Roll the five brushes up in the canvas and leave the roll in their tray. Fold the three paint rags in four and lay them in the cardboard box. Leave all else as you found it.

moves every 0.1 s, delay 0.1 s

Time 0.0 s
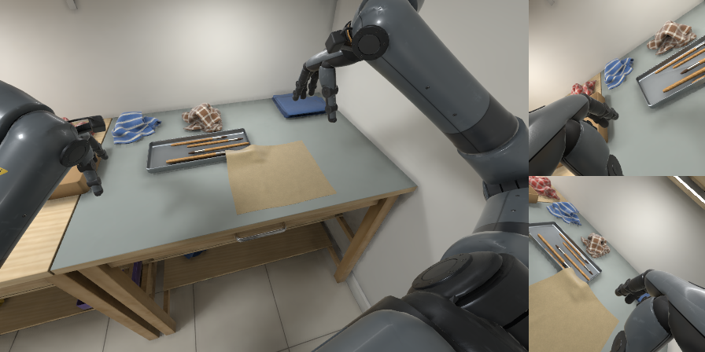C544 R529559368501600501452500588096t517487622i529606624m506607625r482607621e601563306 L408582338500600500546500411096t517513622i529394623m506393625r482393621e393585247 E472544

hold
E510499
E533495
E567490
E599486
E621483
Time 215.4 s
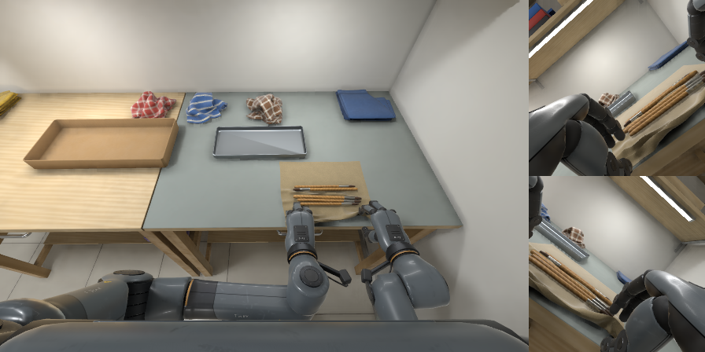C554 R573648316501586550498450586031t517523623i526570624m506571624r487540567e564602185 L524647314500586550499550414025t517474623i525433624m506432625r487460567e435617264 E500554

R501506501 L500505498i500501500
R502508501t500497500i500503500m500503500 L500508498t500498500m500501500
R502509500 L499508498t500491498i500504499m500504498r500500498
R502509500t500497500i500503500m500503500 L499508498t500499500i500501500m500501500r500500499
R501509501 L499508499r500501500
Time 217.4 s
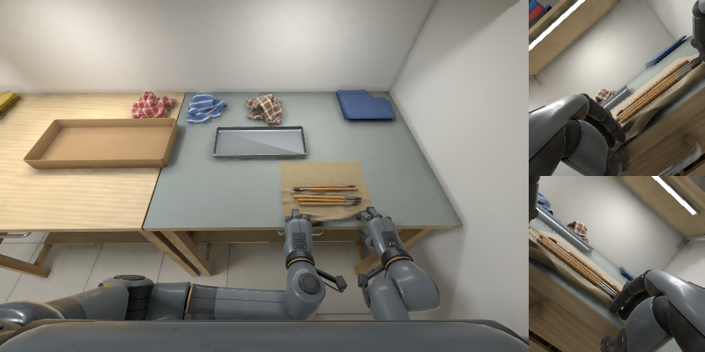C554 R574657316501586550498450586032t517524624i526571625m506574625r487541566e564604186 L523655313500586551499551414013t518464622i525435625m506433625r487460565e435618262 E500554

R500500498t500501500i500498500m500495500r500500501 Lt499505501i500501500m500501500r500500501
R501499497t500499501i500501500r500500501 L500501498t500497499i500504499m500504499
R501499497m500496500 L499501498t500503501i500502500m500503500
R500499498t500500501m500494499 L500501498t500502501i500503500m500506500
R500500498t500503499i500499500m500497499 L500501498t500499500m500503499
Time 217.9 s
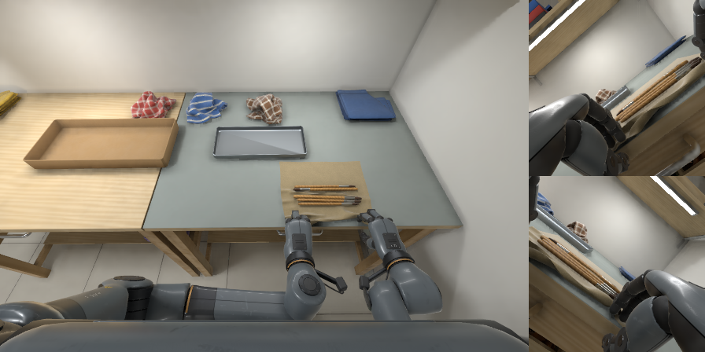C554 R574656315501586550498450586026t517527623i526570624m506570625r487540567e564603185 L523655312500586551499551414016t517467623i525436625m506433625r487460566e435618261 E500554

R500500497t501512497i499493499m500493498r500500498 L499501497t501489497i499507498m500507497r500500498
R500499497t500502500i500497500m500495500r500499500 Lt500497499i500503499m500505498r500500501
Ri500497501m500495500r500500501 L500501498t501492498i499507498m500507498r500500498
Ri500498501r500500501 Lt501487495i499510497m500509497r500500497
Rt500499500i500500501 Lt502486494i499510496m500510496r500500497
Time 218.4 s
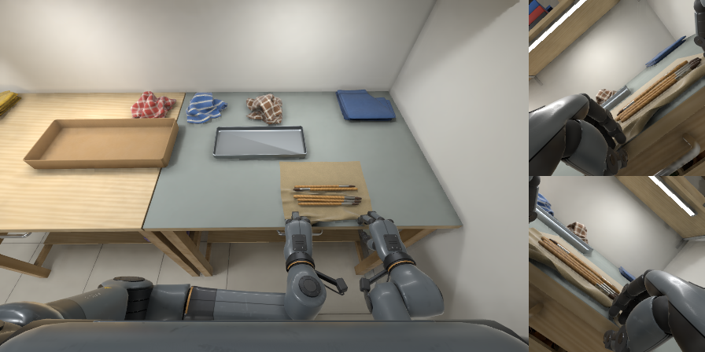C554 R574656314501586550498450586018t517531623i525566625m506567625r487540567e563602184 L523654312500586551499551414005t518460621i525439624m506437624r487460565e435618261 E500554

Rt501513496i500494498m500491497r500500498 Lt499508503i500499501m500499501r500500502
Rt500499500i500498499m500497499r500500501 Lt499507503i500501500m500499501r500500502
Rt500504499i500496499m500495498r500500499 Lt500503502i500502500m500501500r500499498
Rt499493502i500501501m500499500r500500501 Lt499508502i500499500m500500501r500500502
R500500500t499494501i500502501m500499500 L500501500t499509501i500497500m500498501
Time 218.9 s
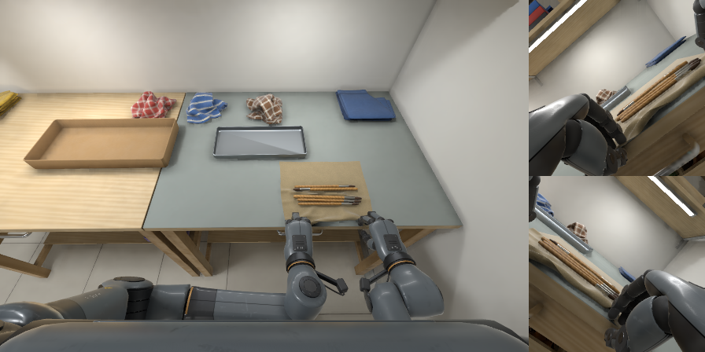C554 R574656314501586550498450586012t517535622i525562624m506565625r487540566e563602184 L523654311500586551499551414004t517460622i525440624m506439624r487459564e435618261 E500554

R500495500 L500497500t499508501i500496500e499498504
R499489500t500496500i500503500m500500499 L499491501t500505500m500497501
R500485500m500501500 L499487501i500498500
R500486500499500500500t500497500i500503500m500503500 L499486500499500500500t500504500i500497500m500497500
R500490503494500500500t500496500i500504500m500504500 L500489503494500500500t500505501i500496501m500496500
